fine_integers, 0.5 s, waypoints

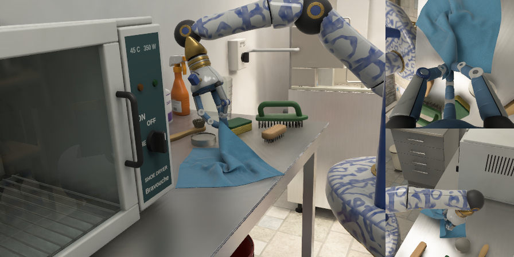R 225 441 90, -39 -21 -90, 79 43 -44, 4, tips 0 -7 146, 9 6 147, -9 6 147. Camera -704 714 374, 93 -20 -30, -23 -97 -7
22518,44092,9006,-14555,-24500,5646,368,0,-750,14639,919,607,14746,-937,577,14742

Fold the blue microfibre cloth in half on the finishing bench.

25430,46748,8956,-12983,-26512,4678,92,0,-582,14562,816,524,14700,-824,480,14691
